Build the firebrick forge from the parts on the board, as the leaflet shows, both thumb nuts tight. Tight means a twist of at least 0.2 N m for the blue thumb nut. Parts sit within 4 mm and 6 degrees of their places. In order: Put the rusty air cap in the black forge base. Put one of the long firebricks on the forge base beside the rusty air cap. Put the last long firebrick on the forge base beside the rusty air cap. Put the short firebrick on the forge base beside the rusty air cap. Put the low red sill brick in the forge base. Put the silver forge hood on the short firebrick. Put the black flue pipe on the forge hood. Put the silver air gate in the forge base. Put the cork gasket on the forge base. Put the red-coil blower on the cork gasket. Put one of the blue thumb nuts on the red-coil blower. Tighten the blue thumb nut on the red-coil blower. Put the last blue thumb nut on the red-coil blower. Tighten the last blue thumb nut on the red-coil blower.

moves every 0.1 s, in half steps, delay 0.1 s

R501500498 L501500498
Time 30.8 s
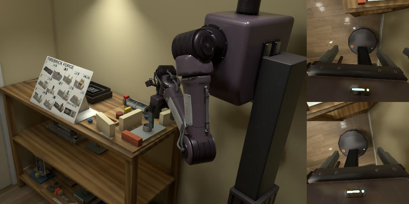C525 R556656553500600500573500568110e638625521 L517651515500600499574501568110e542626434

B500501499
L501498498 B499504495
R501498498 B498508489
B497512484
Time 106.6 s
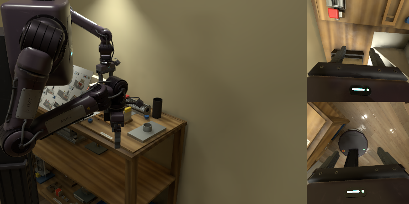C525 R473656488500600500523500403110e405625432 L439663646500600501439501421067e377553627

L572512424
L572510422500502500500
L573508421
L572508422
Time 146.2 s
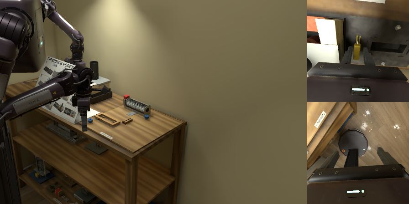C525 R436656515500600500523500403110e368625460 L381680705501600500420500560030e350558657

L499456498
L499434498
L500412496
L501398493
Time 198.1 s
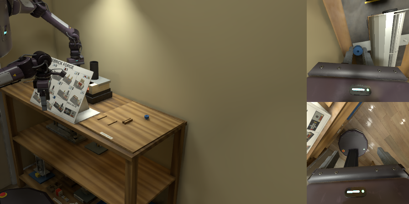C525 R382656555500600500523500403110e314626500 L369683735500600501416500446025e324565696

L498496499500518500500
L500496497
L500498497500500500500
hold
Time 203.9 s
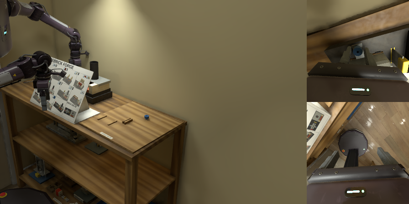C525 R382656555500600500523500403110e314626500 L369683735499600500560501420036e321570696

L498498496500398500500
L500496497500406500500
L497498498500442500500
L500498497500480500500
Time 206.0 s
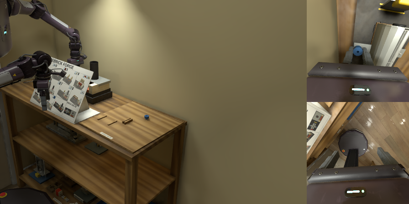C525 R382656555500600500523500403110e314626500 L369683735500600501436500423026e323567696

L499496494501596498500e513488502
L499496494501560498500
hold
L496498499500502500500
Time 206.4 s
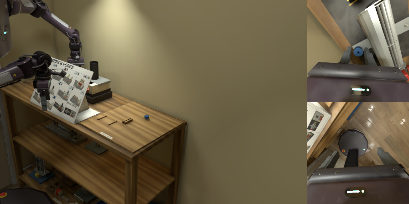C525 R382656555500600500523500403110e314626500 L370683735501600501405501469035e324565696

hold
hold
hold
hold
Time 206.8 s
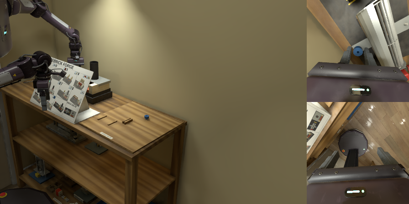C525 R382656555500600500523500403110e314626500 L370683735501600500405501469035e325565696

hold
L498498496500456500500
L498498496500412500500
L497498498500400500500
L498496499500398500500
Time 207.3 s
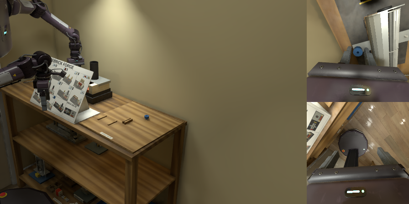C525 R382656555500600500523500403110e314626500 L369683735500600500420501440036e324566696

L498496499500398500500
L500498497500398500500
L498498496500398500500
L498498496500398500500e501506498
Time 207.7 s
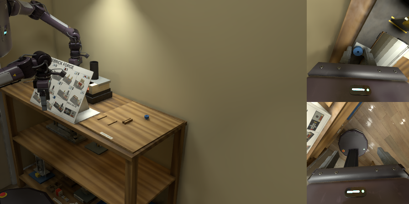C525 R382656555500600500523500403110e314626500 L369683735500600501486501401036e322568696

L497498498500398500500
L500496497500398500500
L497498498500398500500
L498498499500398500464
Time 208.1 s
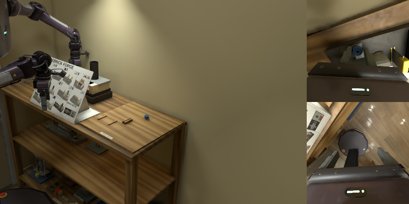C525 R382656555500600500523500403110e314626500 L369683735499600500560501420036e321570696

L498498499498398499500
L498498496498404499500
L498498496500442500500
L498498496500480500500
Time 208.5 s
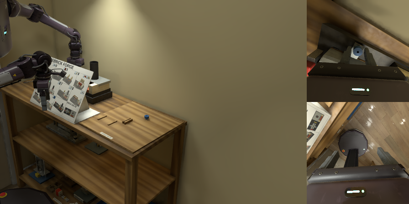C525 R382656555500600500523500403110e314626500 L369683735500600499599500484032e320573696

hold
hold
hold
hold
L498498496500544500500e510492500
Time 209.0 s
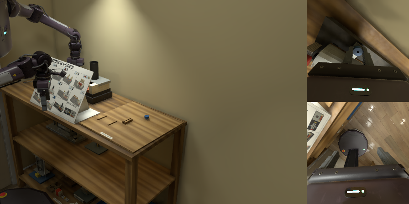C525 R382656555500600500523500403110e314626500 L369683735500600499600500493025e320573696

L498496496500588500500
L498496496500602500500
L498496496501602498500
L498496496501600498500
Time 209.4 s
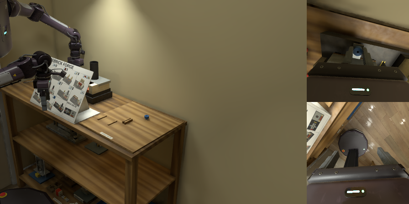C525 R382656555500600500523500403110e314626500 L369683735499600499582500443025e321571696

L498496496500600500500
L498496496502602501500
L498496496502602501500e511492498
L498496496500600500500
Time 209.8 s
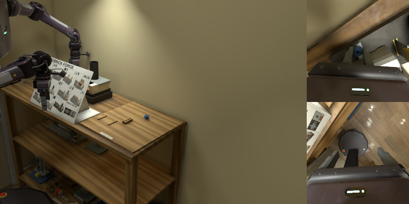C525 R382656555500600500523500403110e314626500 L369683735500600500519500402025e321569696

L498496496500600500500
L498496496501602498500e512488501
L498496496501602498515
L498496496500602500510
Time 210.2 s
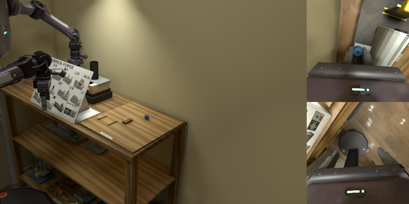C525 R382656555500600500523500403110e314626500 L369684735500600500445500416025e323567696

L498496496500594500500
L498496496501558498500
hold
hold
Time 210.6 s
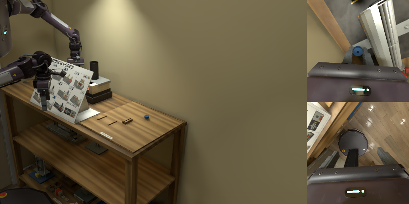C525 R382656555500600500523500403110e314626500 L369683735501600500406501466034e324565696

L498498499502500501500
hold
L500498497500500500500
hold
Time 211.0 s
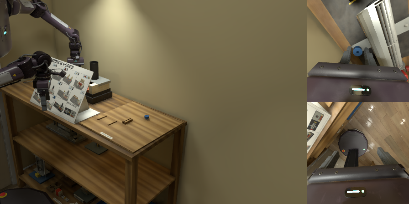C525 R382656555500600500523500403110e314626500 L369683735500600501406501467035e324565696

hold
L497498498500456500500
L500498497500412500500
L498498499500400500500
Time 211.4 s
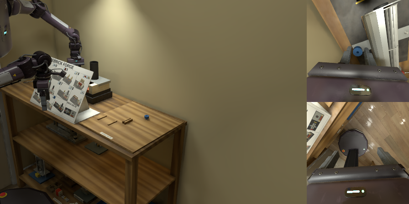C525 R382656555500600500523500403110e314626500 L369683735500600501416501446035e324566696

L498496499500400500500e501506498
L498498496500398500500
L499498494500398500500
L497498498500398500500
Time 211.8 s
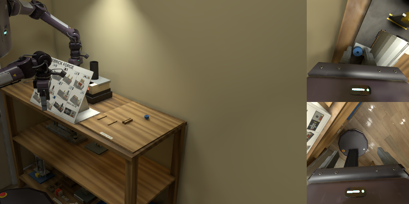C525 R382656555500600500523500403110e314626500 L369684735500600501478500402035e323568696

L498496499500398500500
L497496498500398500500
L498498496500398500500
L497498498500398500500e504508498
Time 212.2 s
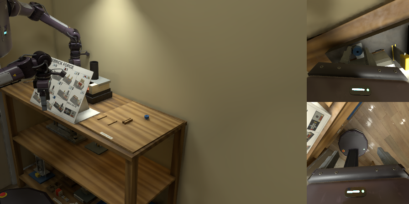C525 R382656555500600500523500403110e314626500 L369683735499600500553501415035e321570696

L500498497500398500464
L500496497500398500500
L498498496500406500500
L498498499501442498500
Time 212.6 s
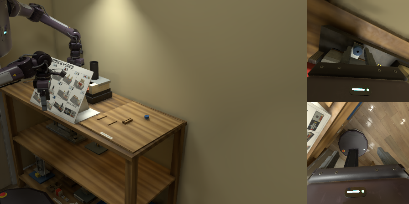C525 R382656555500600500523500403110e314625500 L369683735499600499597501477035e320572696

L497498498500480500500
hold
hold
hold
hold
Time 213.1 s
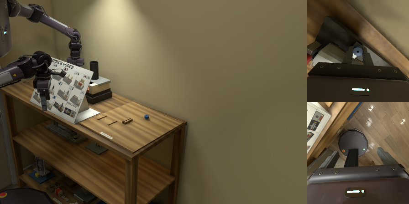C525 R382656555500600500523500403110e314625500 L369683735499600499600501494025e320573696

L500498497501544498500
L500498497501588498500
L500498497500602500500e514490501
L500498497500602500500
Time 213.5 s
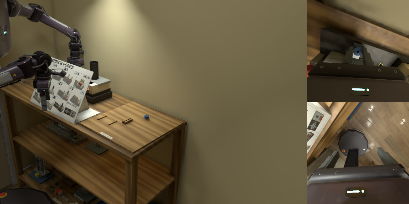C525 R382656555500600500523500403110e314625500 L369683735499600500592501462025e320572696

L500498497500602500500
L500498497500602500500
L500498497500604500500
L500498497500604500500
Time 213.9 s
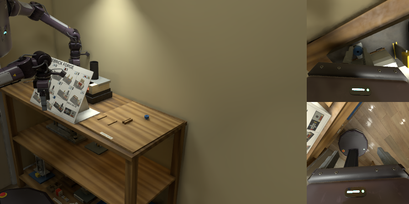C525 R382656555500600500523500403110e314626500 L369683735499600501529501404025e321570696

L500498497500602500500
L500498497500602500500e511490498
L500498497500602500500
L498498496500602500515
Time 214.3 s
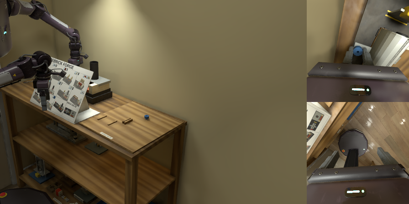C525 R382656555500600500523500403110e314626500 L369683735500600501453501412025e323568696

L499498494500602500511
L499498494500596500500e511492498
L499498494500560500500
hold
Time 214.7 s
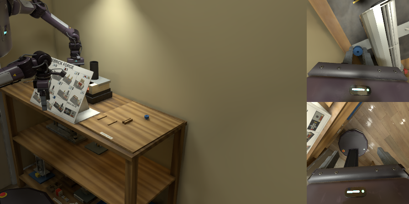C525 R382656555500600500523500403110e314626500 L369684735500600501406501465026e324566696

L497498498500502500500
hold
hold
hold
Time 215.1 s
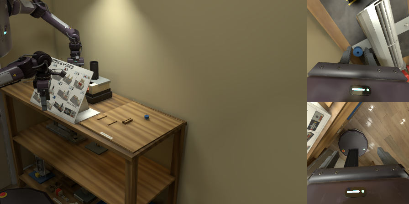C525 R382656555500600500523500403110e314626500 L369684735500600500405501469036e324566696

L498496499
hold
hold
L498498496500456500500
L498498496500412500500
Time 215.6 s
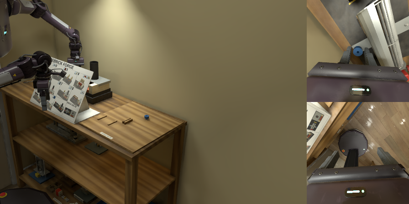C525 R382656555500600500523500403110e314626500 L370684735500600500407501464036e324566696

L497498498500398500500
L497496498500398500500e498506499
L497498498500398500500
L500498497500398500500
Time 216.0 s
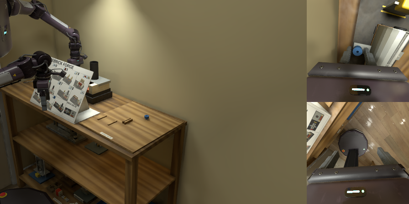C525 R382656555500600500523500403110e314626500 L369683735500600500459500409036e323567696

L498498496500398500500
L500496497500398500500
L498496499500398500500
L498498499500398500500
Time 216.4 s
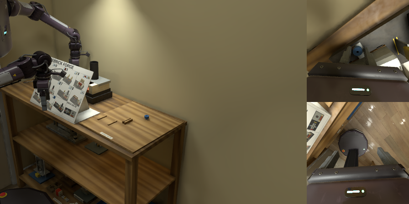C525 R382656555500600500523500403110e314626500 L369683735500600500535500406036e321570696

L497498498500398500500e504506498
L498498496500398500464
L500496497500398500500
L498498496500404500500
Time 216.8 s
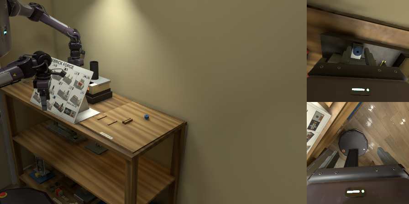C525 R382656555500600500523500403110e314625500 L369684735499600500591501459036e321571696

L498498496500440500500
hold
hold
L498498499500500500500
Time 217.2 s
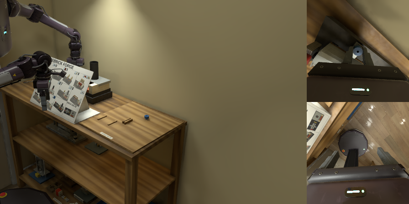C525 R382656555500600500523500403110e314625500 L369684735499600500600501494025e320573696

hold
hold
L498498499500544500500
L498498499500588500500
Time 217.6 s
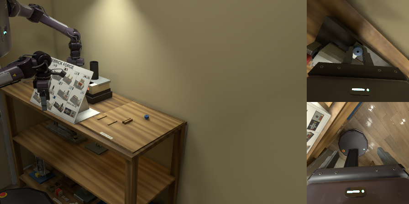C525 R382656555500600500523500403110e314625500 L369684735499600499600501494025e320573695

L498498499500602500500
L500498497500602500500e510488500
L500498497500602500500
L500498497500602500500
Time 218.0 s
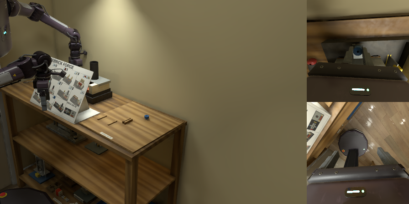C525 R382656555500600500523500403110e314626500 L369684735499600500564500423025e321571696

L500498497501604498500
L500498497501604498500
L500498497501602498500
L500498497501602498500e510488500
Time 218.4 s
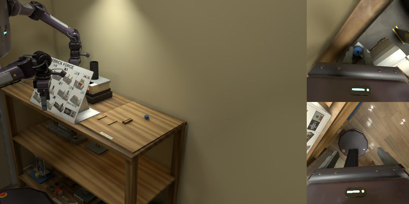C525 R382656555500600500523500403110e314626500 L369684735500600500500500400025e322569696

L500498497501602498500
L500498497500602500514
L501498496501602498511
L501498496501596498500
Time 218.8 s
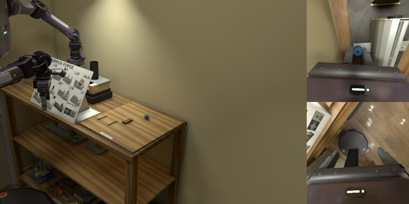C525 R382656555500600500523500403110e314626500 L369684735500600500423500437025e324567696

L500498497501560498500
L497496498
L497496498500502500500
hold
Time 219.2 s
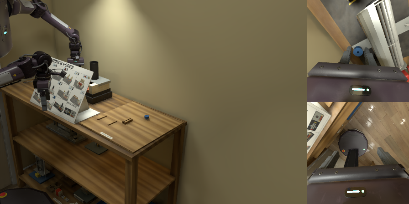C525 R382656555500600500523500403110e314626500 L370684735501600500405501468036e324566696

L497498498
hold
hold
hold
L500498497500456500500
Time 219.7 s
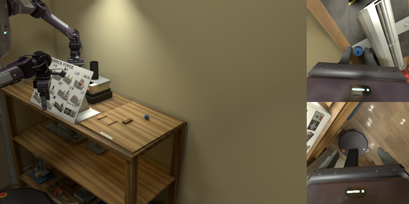C525 R382656555500600500523500403110e314626500 L369684735501600500405501468036e324566696

L500498497500412500500
L497498498502398501500e500506497
L497496498500398500500
L498496496500398500500
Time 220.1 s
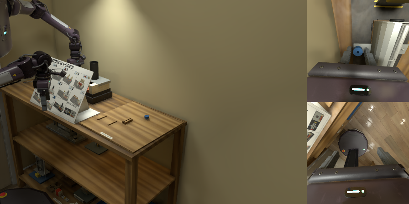C525 R382656555500600500523500403110e314626500 L369684735500600501442501419036e323567696

L497498498500398500500
L500498497500398500500
L498498499500396500500
L498498496500398500500
